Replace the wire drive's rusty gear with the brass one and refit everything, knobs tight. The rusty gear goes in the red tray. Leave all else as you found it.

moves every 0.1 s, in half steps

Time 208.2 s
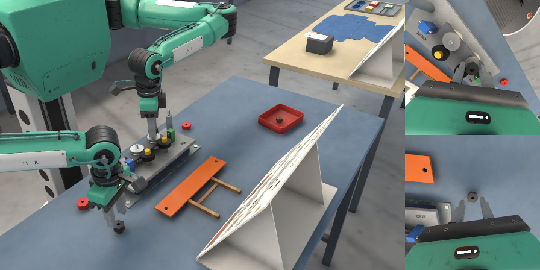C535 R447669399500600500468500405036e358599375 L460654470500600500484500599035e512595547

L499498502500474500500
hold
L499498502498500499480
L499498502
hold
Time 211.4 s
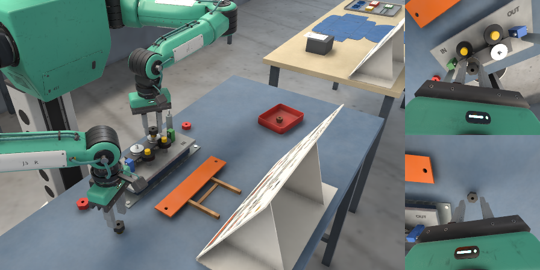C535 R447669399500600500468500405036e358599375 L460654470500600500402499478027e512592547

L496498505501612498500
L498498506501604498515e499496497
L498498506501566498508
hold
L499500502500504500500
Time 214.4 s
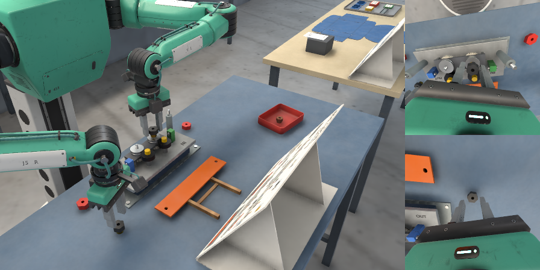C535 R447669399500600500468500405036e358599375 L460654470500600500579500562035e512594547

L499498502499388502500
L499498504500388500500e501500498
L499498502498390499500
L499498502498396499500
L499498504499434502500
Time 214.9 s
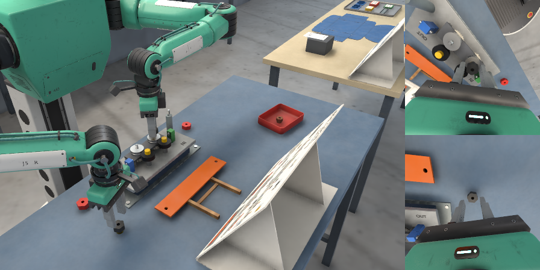C535 R447669399500600500468500405036e358599375 L460654470500600500484500599035e512595547

L499500504499474502500
hold
L499498502500500500480
hold
hold
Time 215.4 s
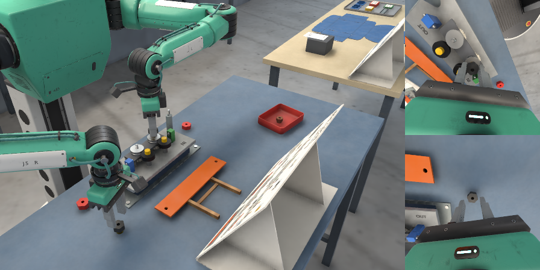C535 R447669399500600500468500405036e358599375 L460654470499600500479500598028e512595547

L499498504
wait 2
L499498504501546498500
L499498504501592498500e502492501
L499498504500610500500
L499498504500610500500
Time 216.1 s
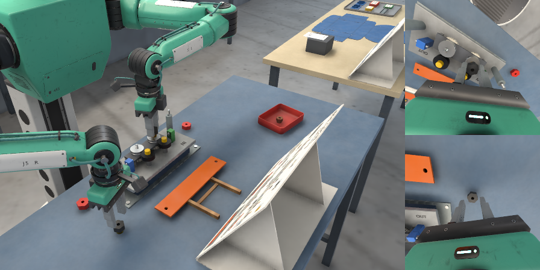C535 R447669399500600500468500405036e358599375 L460654470500600500531500595028e512594547

L499498504501612498500
L499498504501612498500e499496497
L499498502501612498500
L499498502501612498500
L499498502501612498500
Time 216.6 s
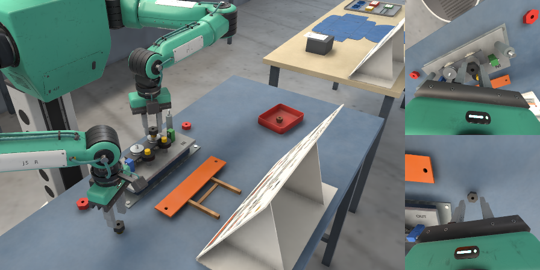C535 R447669399500600500468500405036e358599375 L460654470499600500597501524028e512594548

L499498502501612498500e499494496
L497498501501612498500
L497498503501612498500
L497498503501612498500
L497498503501612498500e499492497
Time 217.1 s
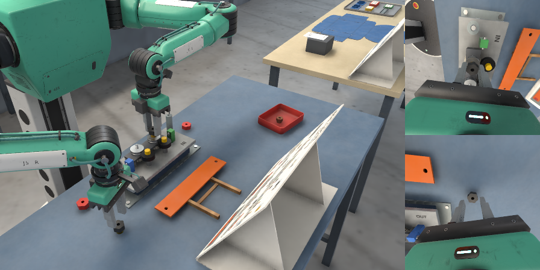C535 R447669399500600500468500405036e358599375 L460654470499600500571501430028e512594548

L497498503499612497500
L497498503499612497500
L497498503500612500500
L497498503500612500500
L497498503500612500500e501496503
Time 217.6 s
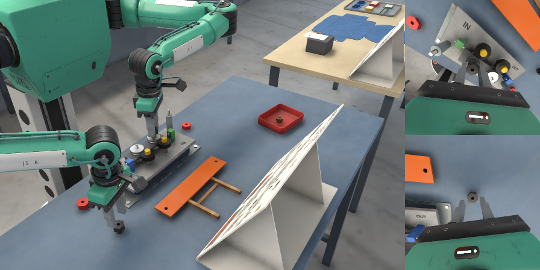C535 R447669399500600500468500405036e358599375 L460654470500600500477500403028e512593547

L497498503500612500500
L497498503500612500500
L497498503500612500500
L496498505501612498500e499496497
L496498505501610498500
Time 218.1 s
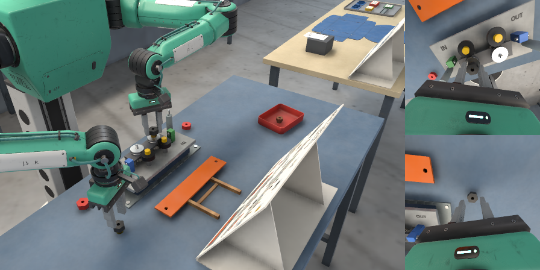C535 R447669399500600500468500405036e358599375 L460655470500600500405500468028e512592547

L496498505501612498500
L498498506501604498515
L499498504501566498507
L499498504501526498500
hold
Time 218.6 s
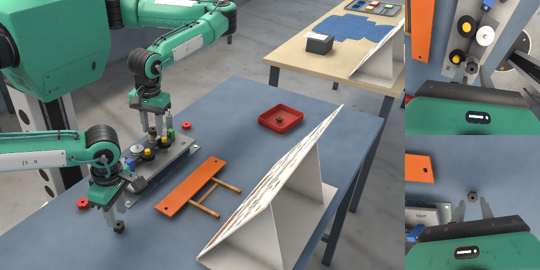C535 R447669399500600500468500405036e358599375 L460654470500600500407500537035e512593547

hold
hold
hold
L499498502500454500500e502498501
L499498502499410502500
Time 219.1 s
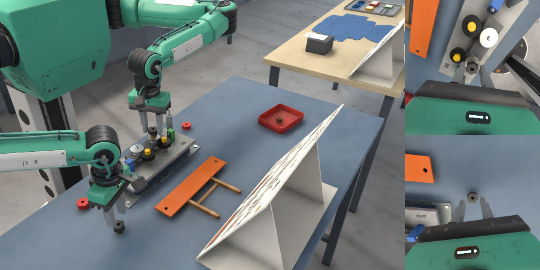C535 R447669399500600500468500405036e358599375 L460654470500600500401500516035e512592547

Re506498500 L499500502497390501500e500498500
L499500504498388499500
L499496502500388500500
L499496502500388500500
L499500504500388500500e502504501
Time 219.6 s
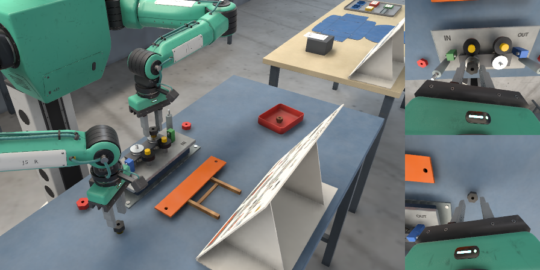C535 R447669399500600500468500405036e358598375 L460655470500600500434500425035e512593547

Re504508501 L499498502498388499500
L499498502498388499500e499500497
L499500504499388502500
L499498502499390502500
L499500504499390502500e502504501
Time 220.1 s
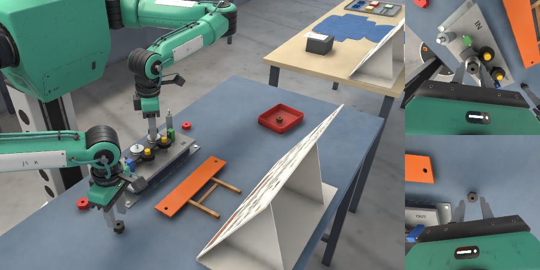C535 R447669399500600500468500405036e358599375 L460655470500600500529500404035e512593547

L499498504500388500500
L499498502500388500500
L499498502500388500500e502502501
L501498503500388500500
L501498503498388499500
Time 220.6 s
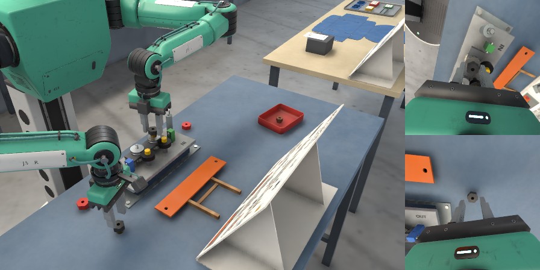C535 R447669399500600500468500405036e358599375 L460654470500600500597500475035e512593547

L499500504497388501500e500502500
L499498504499390502500
L499496502500390500500
L499498502500388500500
L499498502498388499500e500504500
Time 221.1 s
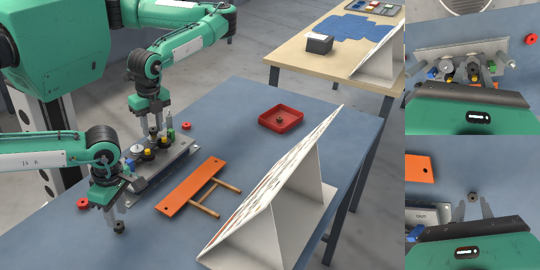C535 R447669399500600500468500405036e358599375 L460654470500600500572500569035e512594547

L499498504497388501500
L499498504497388501500
L499500502499388502500e500504500
L499500502500396500500
L499498502500434500500
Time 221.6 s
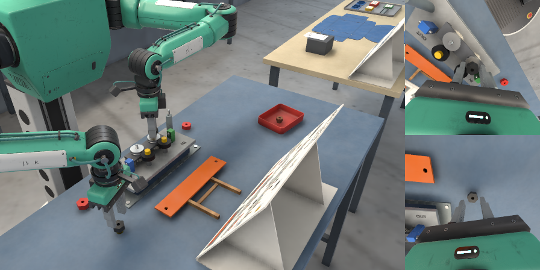C535 R447669399500600500468500405036e358599375 L460655470500600500484500599035e512595547

hold
hold
L499498504500500500481
hold
hold
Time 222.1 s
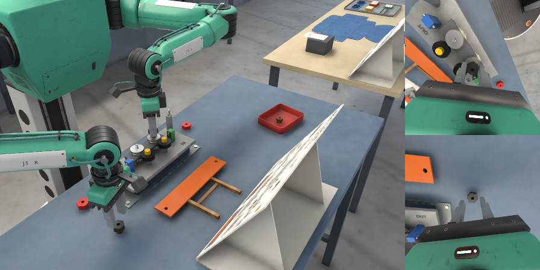C535 R447669399500600500468500405036e358599375 L460654470500600500480500598028e512595547

hold
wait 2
L499500504500544500500
L499500504500588500500
L499500504500606500500e500494500
L499500504500606500500
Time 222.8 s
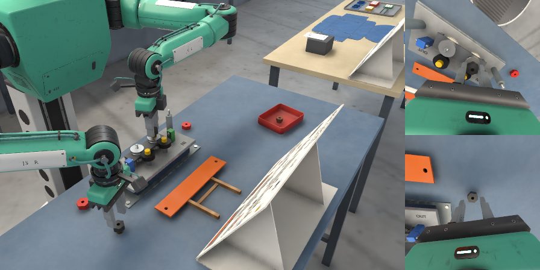C535 R447669399500600500468500405036e358599375 L460654470500600500529500596028e512595547

L499500504501606498500
L499500502501608498500
L499500502501608498500
L499500502501606498500e499494496
L499500502501606498500
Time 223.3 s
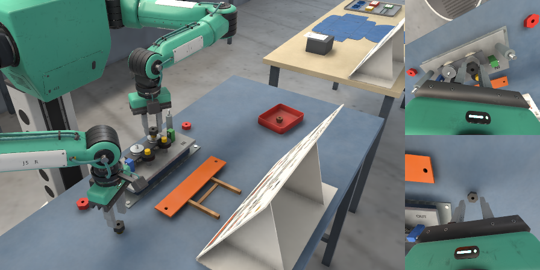C535 R447669399500600500468500405036e358599375 L460654470499600500595501530028e512594548

L499500502501608498500
L497500501501608498500
L497500501501606498500e501498498
L497500501501606498500
L497500503501608498500
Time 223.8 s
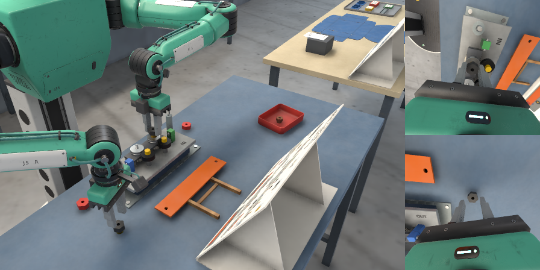C535 R447669399500600500468500405036e358599375 L460654470499600500578501438028e512594548

L497498503501608498500e499496497
L497500503501608498500
L497500503499608497500
L497500503500606500500
L497500503500606500500e499498502
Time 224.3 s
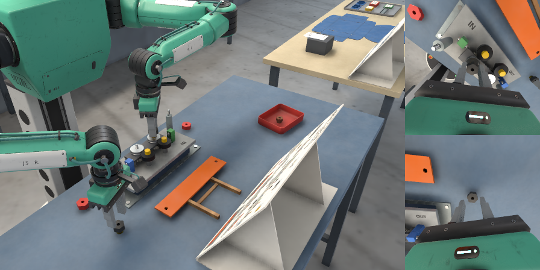C535 R447669399500600500468500405036e358599375 L460655470500600500492500400028e512593547

L497500503500608500500
L497500503500608500500
L497500503500606500500
L497500503500596500500e499498497
L496498505500584500500
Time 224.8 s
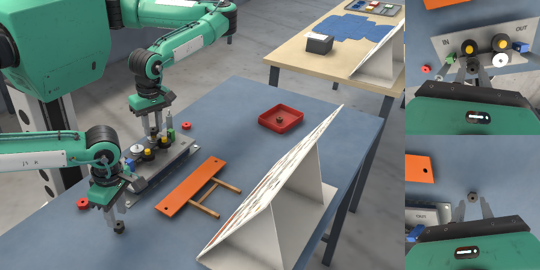C535 R447669399500600500468500405036e358599375 L460655470500600500415500448028e512593547

L496498505501562498500
L497498503501542498500
L499498502500532500500
L497498501500526500500
L497498501500518500500
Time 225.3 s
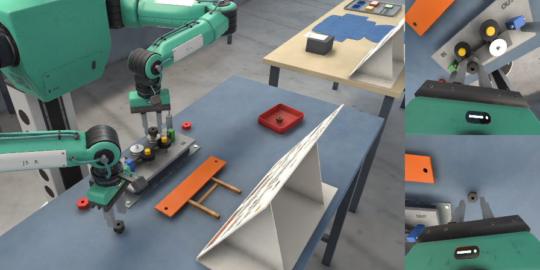C535 R447669399500600500468500405036e358599375 L460655470500600500401500484027e512592547

hold
hold
R499514502 L497498501500502500515
R500530500 L497498501500502500509
R500538500
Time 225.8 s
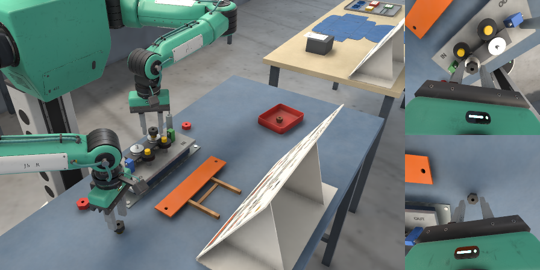C535 R447672399500600500468500405036e359600375 L460655470500600500401500488036e512592547

R499532502
R499518502
hold
hold
R499498504500500500479
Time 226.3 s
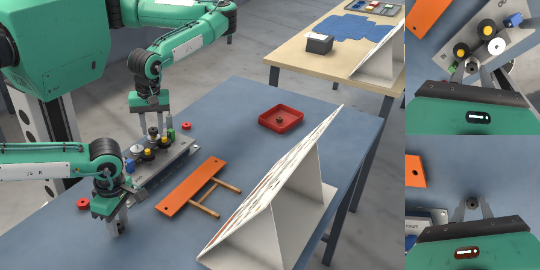C535 R447677399500600500468500405036e359602375 L460655470500600500401500488036e512592547

hold
hold
hold
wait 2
R499484502 L499484504
R499466502 L501466504
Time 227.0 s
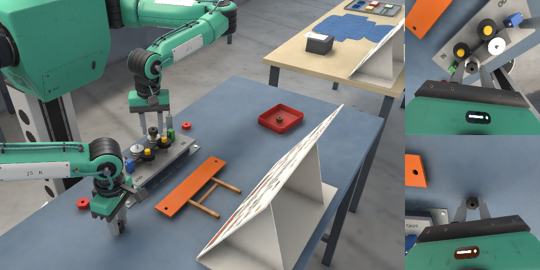C535 R447676399500600500468500405027e359602375 L460654470500600500401500488036e512592547

R500438506498492499500 L502446507
R499414515498482499500 L506438515500494500506e503464516
R501394530500470500500e509454499 L516452539500472500500e509468541
R503386547501460503500e518452502 L528474566500444500500
R506396576499456502500 L539490580499416502500
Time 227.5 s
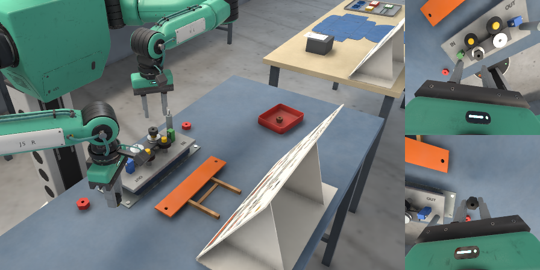C535 R447654404500600500488500401027e359593375 L464642477500600500405500468042e514584556

R508418597500454500500 L540496581499398502500
R508448614500454500500e559474513 L537500578500390500500
R508472623500454500500 L536502575500388500500e504496590
R508488629500454500500 L534510575500388500500
R509494630502456501500 L535518573500390500500
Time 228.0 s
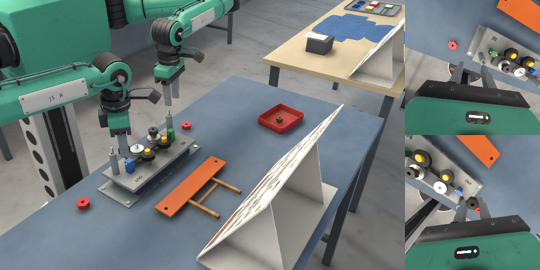C535 R449642433500600499530499405027e374587378 L474643497500600499474499403042e516584581

R507500618502466501500 L532532568500390500500
R507506599502476501500 L528546560500388500500e493524571
R503518566 L522562547502388501500e493526552
R501530536500496500500e529514514 L516570535500392500500e496532537
R496532511e511516504 L509578522500402500500e499542523
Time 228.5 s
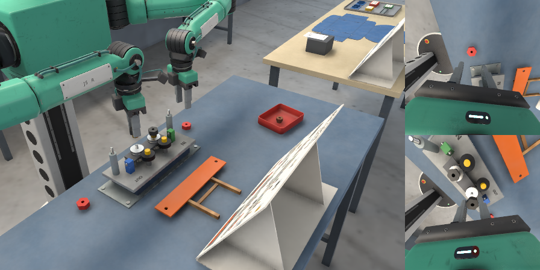C535 R451645455500600500547500412027e390588385 L481657512500600500568500426042e514591598

R497522501e502510501 L506580515500416500500e496542511
R498516499 L501564509500448500500
R498508499 L501538504
L497518501
L497510501500500500500
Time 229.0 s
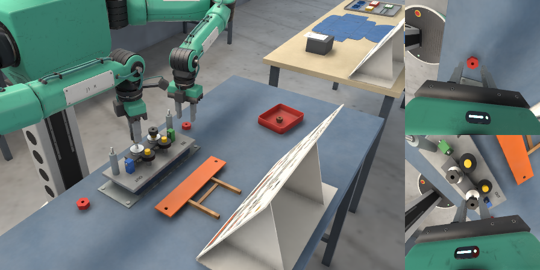C535 R451649455500600500548500412027e391590385 L482671514500600500591500459042e513598600

hold
L498500499
hold
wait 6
R496500499 L496498499
hold
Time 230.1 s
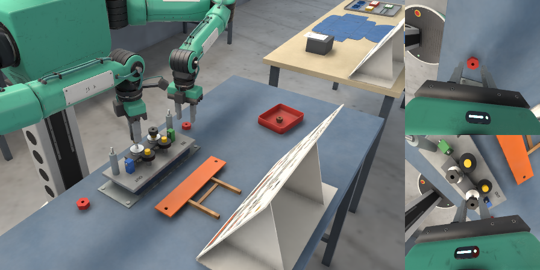C535 R451649455500600500547500412027e391590385 L482671514500600500591500459042e514599600

hold
L498498499
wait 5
R498500499
R498504499
R497508501
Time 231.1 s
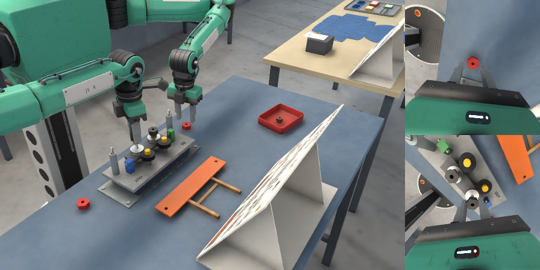C535 R451650455500600500548500412027e390590385 L482671513500600500591500459042e514599599

R497508501
R497508501
R498506499
R498506499
R498506499
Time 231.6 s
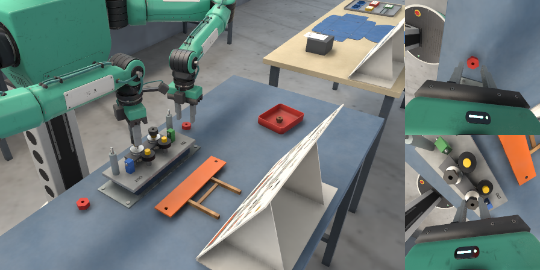C535 R451652455500600500548500412027e391592385 L482671513500600500591500459042e514599599

R497508501
R497508501
hold
R497502501
hold
hold
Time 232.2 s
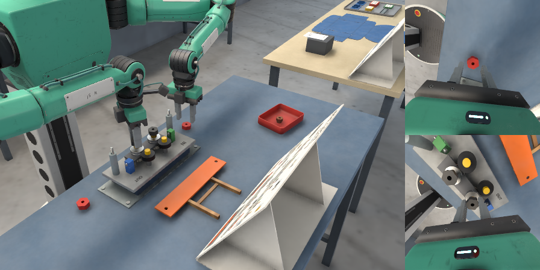C535 R451654455500600500547500412027e391593385 L482671513500600500591500459042e514599599

R497502501501546498500
R497502501501594498500e500504500
R497502501501614498500
R497502501501616498500
R497502501501616498500e502504501
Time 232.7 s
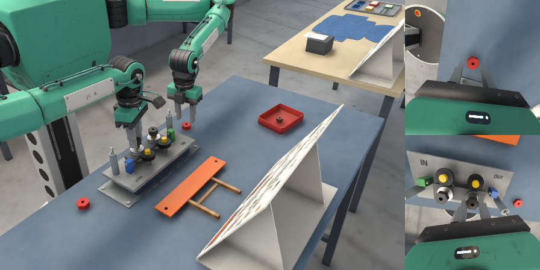C535 R451654455500600500466500406027e390594385 L482671513500600500591500459042e514599599

R497502501501616498500
R497502501501614498500
R497502501503616499500e500502500
R497502501503616499500
R497502501503616499500
